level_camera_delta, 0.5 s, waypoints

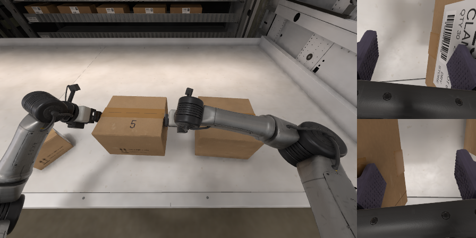R 2 411 321, -16 86 48, 99 15 5, 90. L -347 409 337, 18 87 46, 98 -14 -11, 90. Base. Head 0 50. Camera 723, 0 77 64, 100 0 0

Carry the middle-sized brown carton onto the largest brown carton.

R606461535501498504504 L629464533502501496504 B500500500 E501500
